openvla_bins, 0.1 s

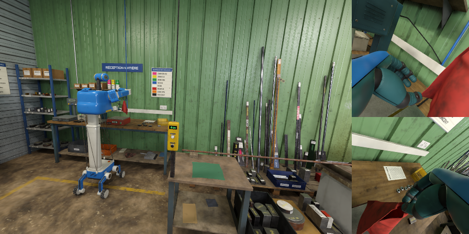R -945 -308 2709, -4 98 18, 90 -4 44, 0, tips 15 41 123, 21 54 125, 4 53 124. L -1028 -138 2693, 43 23 88, 86 21 -47, 23, tips 15 -28 124, 21 -66 125, 4 -66 125. Base. Camera 653, 4 -98 -18

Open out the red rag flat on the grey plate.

128 128 128 128 128 128 2 128 128 128 128 128 128 128 128 128 130 129 133 128 128 128 65 128 128 128 128 128 128 128 128 128 128 128 128
